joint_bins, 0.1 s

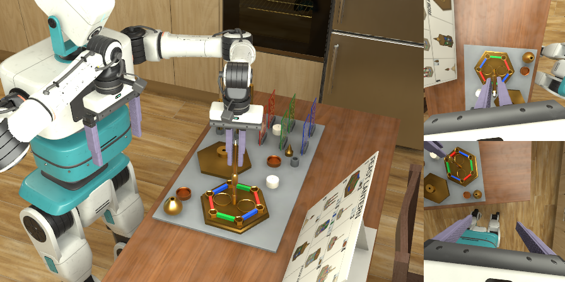R joints 118 32 -77 119 125 -101 93, 289 -97 1168, 0 0 -100, 0 -100 0, 128. L joints 94 28 -77 89 -87 105 -3, 489 124 1065, 0 -1 -100, -90 -44 0, 16. Torso joints 399. Base. Camera 1096 -835 1997, -46 65 -61, 82 57 -1

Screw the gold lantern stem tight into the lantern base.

128 128 128 128 128 128 128 255 128 128 128 129 128 128 152 32 128 128 128 128
